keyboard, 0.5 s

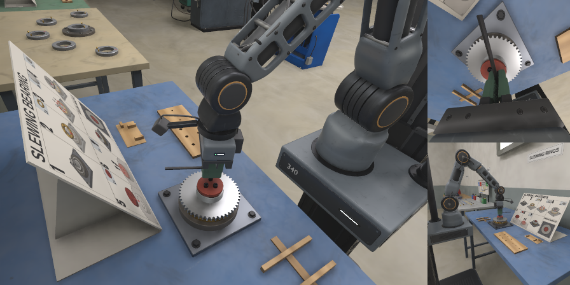R 26 372 366, -2 100 0, -11 0 99, 5. Base. Camera 482, 5 63 77, 100 -8 0

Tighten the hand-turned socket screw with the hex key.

> e9 x4
